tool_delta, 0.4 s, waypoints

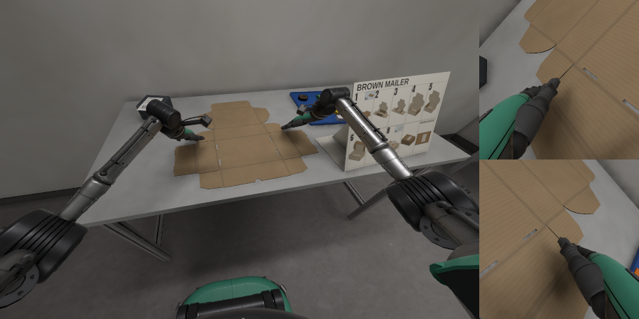R 256 444 505, 9 97 -22, -38 24 89, 27, tips 56 104 75, 26 140 101, 5 150 106, -18 145 98, -39 121 88. L -175 445 407, 1 97 -24, 5 -24 -97, 28, tips 56 -104 74, 26 -140 101, 5 -153 102, -18 -145 97, -39 -120 89. Base. Head -8 40. Camera 1271, 1 75 66, 100 -2 0

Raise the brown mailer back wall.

R508494515500500500501t500500500i501503497m500504495r500500500l499502498 L506505516500500500501t500500500i501497497m500500500r500500501l500498497 B500500500
